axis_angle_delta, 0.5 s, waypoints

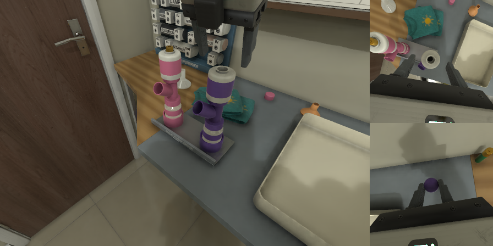R 511 -599 64, 54 -20 -82, -36 -93 0, 34. L 447 34 272, 35 -13 -93, -36 -93 0, 76. Base. Head 15 43. Camera 120 21 394, 71 19 -68, 26 -97 0

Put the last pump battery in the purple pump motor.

right position: 0.0 0.0 0.0; rotation: -0.55 0.82 0.13 0.1; gripper: 2.4
left position: 0.4 -0.2 -4.5; rotation: -0.54 -0.81 -0.22 0.1
base: 0.0 0.0 0.0
